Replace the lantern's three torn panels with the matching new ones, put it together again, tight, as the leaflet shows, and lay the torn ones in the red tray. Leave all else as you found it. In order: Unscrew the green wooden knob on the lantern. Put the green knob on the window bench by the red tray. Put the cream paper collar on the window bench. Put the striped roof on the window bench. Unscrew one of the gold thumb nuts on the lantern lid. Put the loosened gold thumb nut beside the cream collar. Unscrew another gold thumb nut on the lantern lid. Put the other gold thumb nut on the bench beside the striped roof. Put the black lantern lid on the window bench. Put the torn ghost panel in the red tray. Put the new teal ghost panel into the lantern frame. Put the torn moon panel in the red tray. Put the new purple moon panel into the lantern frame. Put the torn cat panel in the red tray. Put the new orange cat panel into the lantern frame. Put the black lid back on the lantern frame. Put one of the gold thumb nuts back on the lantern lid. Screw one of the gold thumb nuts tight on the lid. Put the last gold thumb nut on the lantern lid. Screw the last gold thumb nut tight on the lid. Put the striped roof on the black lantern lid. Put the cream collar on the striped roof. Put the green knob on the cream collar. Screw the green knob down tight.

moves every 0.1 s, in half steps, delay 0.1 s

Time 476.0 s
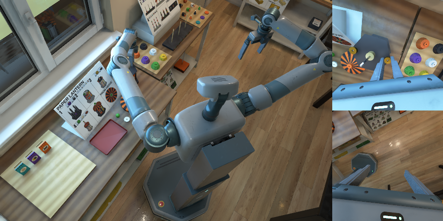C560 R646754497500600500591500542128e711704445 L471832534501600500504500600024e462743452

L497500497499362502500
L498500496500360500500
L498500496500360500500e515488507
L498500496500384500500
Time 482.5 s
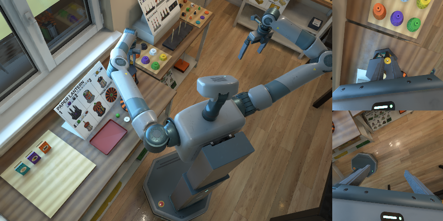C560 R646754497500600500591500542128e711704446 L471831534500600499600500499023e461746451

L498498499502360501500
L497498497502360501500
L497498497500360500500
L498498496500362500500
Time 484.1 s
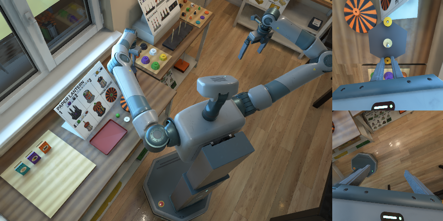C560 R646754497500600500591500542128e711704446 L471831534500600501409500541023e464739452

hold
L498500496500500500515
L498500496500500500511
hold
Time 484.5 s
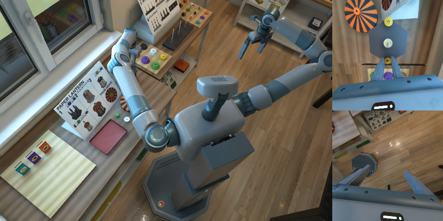C560 R646754497500600500591500542128e711704446 L470831534500600501408500540035e464739452

hold
L500496497500524500500
L501496496500568500500
L501496496500608500500
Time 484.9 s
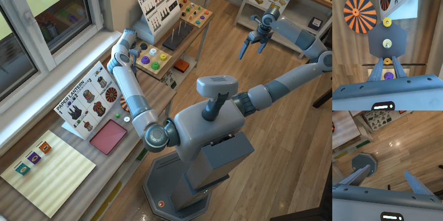C560 R646754497500600500591500542128e711704446 L470832534500600501411500545034e463739452

L500498497500634500500
L500498497500642500500
L498500496500646500500
L500498497500646500500
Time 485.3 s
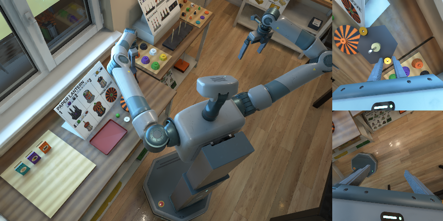C560 R646754497500600500591500542128e711704445 L471832534501600500463500593034e463741452

L498498499500646500500
L500498497500646500500
L500498497500646500500
L500498497500646500500
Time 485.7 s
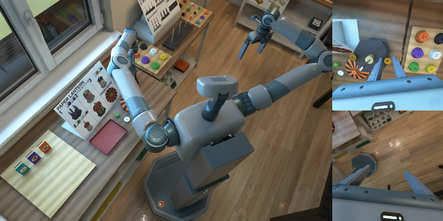C560 R646754497500600500591500542128e711704445 L471832534500600499542501591034e462743452

L500498497501646498500
L500498497501646498500
L498498496501646498500
L500498497500646500500
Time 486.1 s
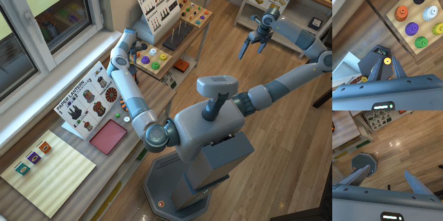C560 R646754497500600500591500542128e711704445 L471831534500600499595500532034e461745451

L498498496500646500500
L500498497500646500500e506506502
L498498496500646500500
L498496496500646500500
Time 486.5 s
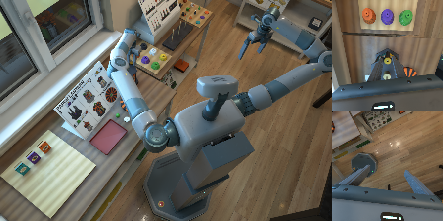C560 R646754497500600500591500542128e711704445 L471832534499600499588500453034e461747451

L498498496500646500500
L500498497500646500500
L500498497501646498500
L500498497500622500500
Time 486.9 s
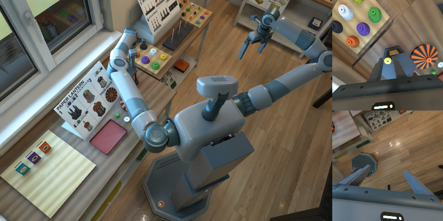C560 R646754497500600500591500542128e711704445 L471831534499600500526500404034e460747451

L498498496500580500500
hold
hold
hold
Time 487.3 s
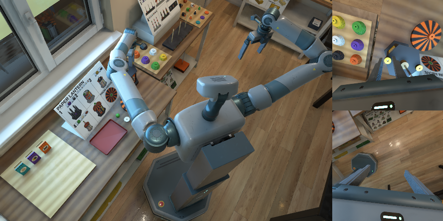C560 R646754497500600500591500542128e711704445 L470831534499600500482500402034e460748451

hold
L501498496500500500466
hold
hold
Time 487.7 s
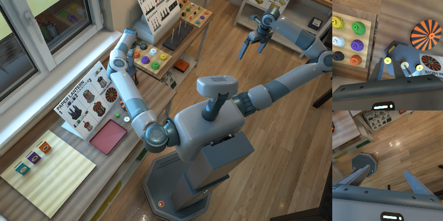C560 R646754497500600500591500542128e711704445 L470831534499600500481500402024e460748451

L500498497
L500498497500476500500
L500498497501432498500
L500498497501390498500
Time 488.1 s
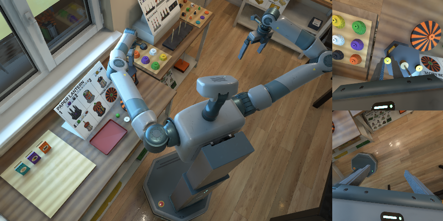C560 R646754497500600500591500542128e711704446 L470831534499600500487500401023e460748451

L500498497500366500500
L500498497500358500500e512492508
L500498497500356500500
L500498497500354500500
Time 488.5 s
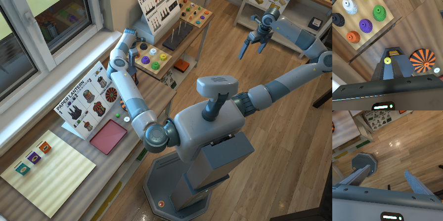C560 R646754497500600500591500542128e711704446 L471831534499600500556500417023e460747451

L501498498500354500500
L500498497502354501500
L500498497502354501500
L500498497502354501500
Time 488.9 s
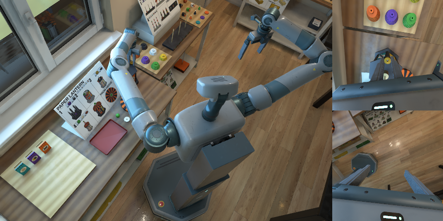C560 R646754497500600500591500542128e711704446 L471831534500600499599500483023e461746451

L500498497502354501500
L500500497502354501500
L500500497500354500500
L498500499500354500500
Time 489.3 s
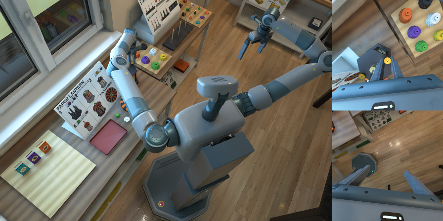C560 R646754497500600500591500542128e711704445 L471831534500600499580500560024e461745451

L500498497500354500500
L500498497500354500500e515490510
L500500497500354500500
L500500497500354500500
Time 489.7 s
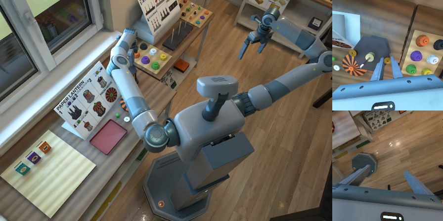C560 R646754497500600500591500542128e711704446 L471831534501600500511500599023e462743451

L500500497500354500500
L500500497500352500500
L500498497500354500500
L498498496500378500500
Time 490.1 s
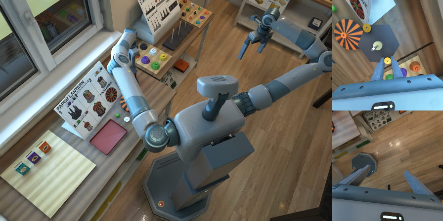C560 R646754497500600500591500542128e711704446 L471831534501600500435500576023e463741452

L500498497500422500500
L500498497500462500500
hold
hold
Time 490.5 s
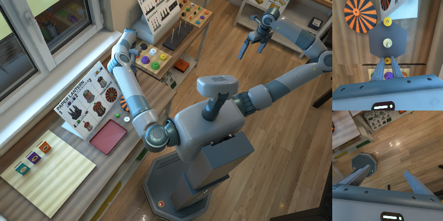C560 R646754497500600500591500542128e711704446 L471831534500600500409500541023e464740452

hold
L500486497
L500474497
L500472497
hold
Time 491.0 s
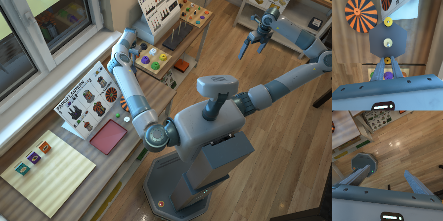C560 R646754497500600500591500542128e711704446 L471830534500600500409500540023e464739452

hold
hold
L500498497
hold
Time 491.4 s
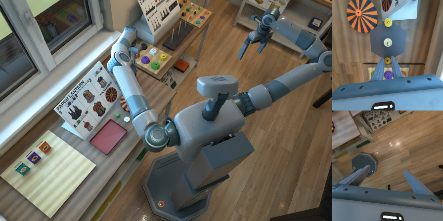C560 R646754497500600500591500542128e711704446 L471828535500600500409500540023e463737452

L500484494500506500500
L501458490500516500500
L501432483500530500500
L505414473500540500500
L506408463500546500500
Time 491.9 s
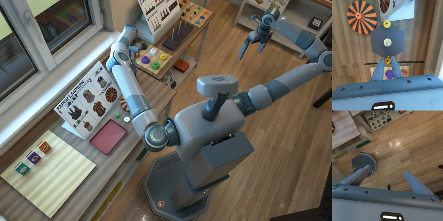C560 R646754497500600500591500542128e711704446 L471823534500600500412500547023e462734451

L508410454498548499500
L508428441498546499500
L512454424498542499500
L514490407498540499500
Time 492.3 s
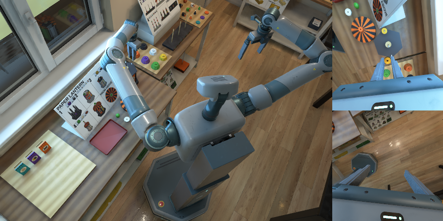C560 R646754497500600500591500542128e711704446 L472809528500600500427500568023e456723445

L515526390498540499500e437472441
L518554381498538499500
L519572377498536499500
L521580376498536499500
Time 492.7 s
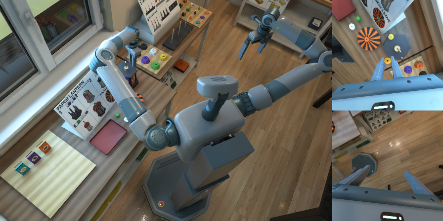C560 R646754497500600500591500542128e711704446 L475811512500600500444500583023e446717436

L520582378498538499500
L520582381498542499500
L518580381498546499500
L519580382498548499500
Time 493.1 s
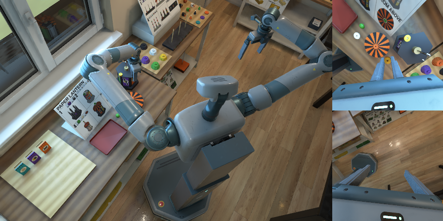C560 R646754497500600500591500542128e711704446 L478825493500600500462500593023e437719428

L518580381498550499500e452558464
L519582382498550499500e447580460
L519582385501550498500e449592459
L519582385501550498500e454596458
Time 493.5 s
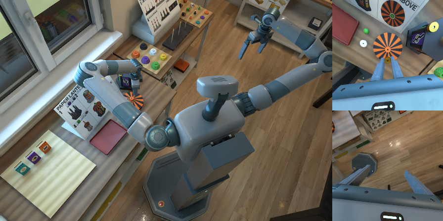C560 R646754497500600500591500542128e711704446 L481838474500600499489501599023e429726422

L518580387500550500500e457598455
L518582392498548499500
L516588401498542499500e474602462
L512588424498532499500e482592472
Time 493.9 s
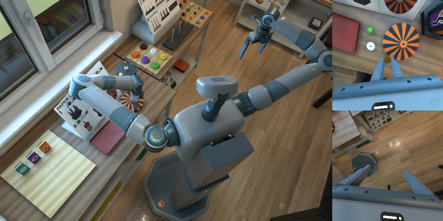C560 R646754497500600500591500542128e711705446 L484851456500600500517500599023e422742415

L508582454
L503566479
L499550492
L500530497503502500500
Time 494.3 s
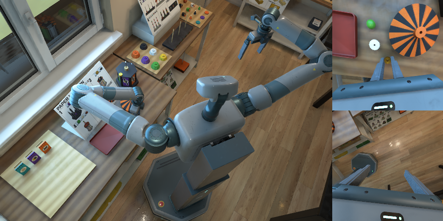C560 R646754497500600500591500542128e711704446 L485865447501600499531501595023e420755412

L500516497
hold
hold
hold
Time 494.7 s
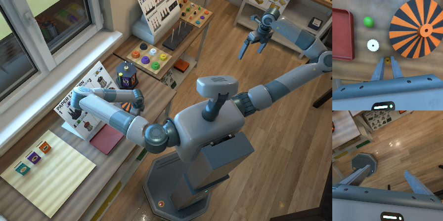C560 R646754497500600500591500542128e711704446 L485869447501600500531500595023e420758412

L500500497500500500515
L500500497500500500513
hold
hold
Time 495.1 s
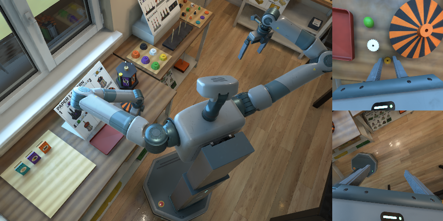C560 R646754497500600500591500542128e711704446 L485869447501600500531500595038e420758412

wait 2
L498464499
L497430503500502500500e493448496
L487396518500510500500e493418496
L478382539500520500504
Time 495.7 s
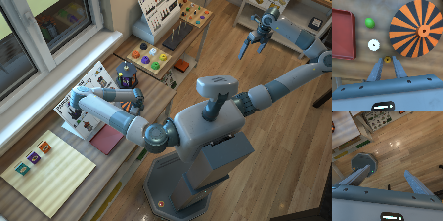C560 R646754497500600500591500542128e711704446 L485865447501600500532500595036e420756411

L465384562500532500500
L457392581500542500500
L451402592500550500500
L449406596500552500500e514436512
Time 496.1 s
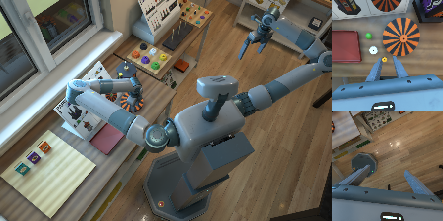C560 R646754497500600500591500542128e711704446 L480847456500600500545500589040e419741410

L451410595500552500500
L454410594500552500500
L452418593500552500500
L448430592502550501500
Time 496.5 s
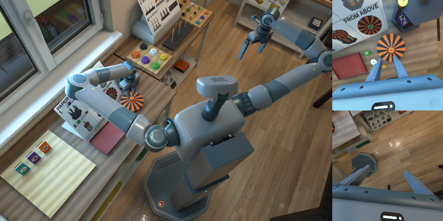C560 R646754497500600500591500542128e711704446 L473832471501600499569500573040e421732412

L444450597502550501500
L441468603502550501500
L438482610500550500500
L438490613500550500500e543522563
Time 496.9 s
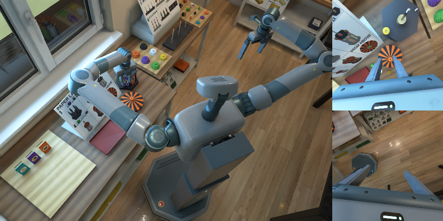C560 R646754497500600500591500542128e711704446 L464823487500600499586500550040e424730417

L444500602502544501500e545524562
L454510584502536501500
L472522555504524501500
L487530528503518500500
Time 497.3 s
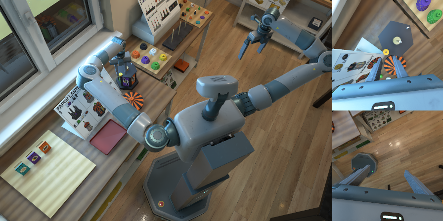C560 R646754498500600500591500542128e711705446 L455823505500600498596500527040e431733426

L495528509502540501500
L499516502502570501500
L498506499502594501500
L500502497503606500500
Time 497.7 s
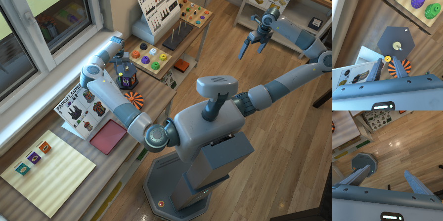C560 R646754497500600500591500542128e711704445 L454827508500600499600500507040e433737429

L500500497501610498500
L500500497500606500500
L497500497500578500500
Le503500503
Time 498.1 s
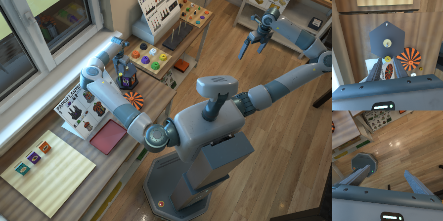C560 R646754497500600500591500542128e711705446 L454827508500600500586500450040e432739428

hold
L500498497
hold
hold
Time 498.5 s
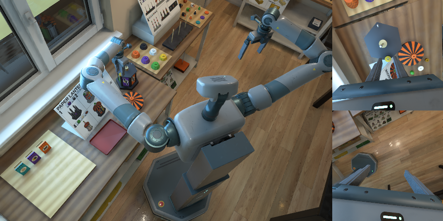C560 R646754497500600500591500542128e711704446 L454827508500600500575500434040e432739428

L500512497
L500522494
L500528494
L501522496
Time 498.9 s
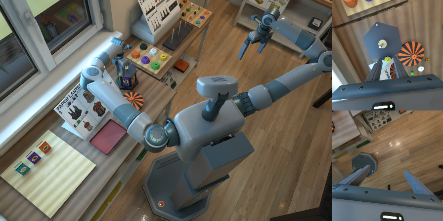C560 R646754497500600500591500542128e711704446 L454829508500600499575500434040e432740428

L500512497
hold
hold
L500498497500502500460
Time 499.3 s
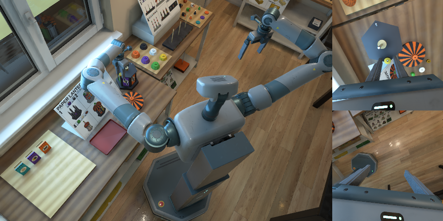C560 R646754497500600500591500542128e711704446 L454832508500600500575500434040e432742429

hold
hold
hold
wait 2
L500498497500454500500
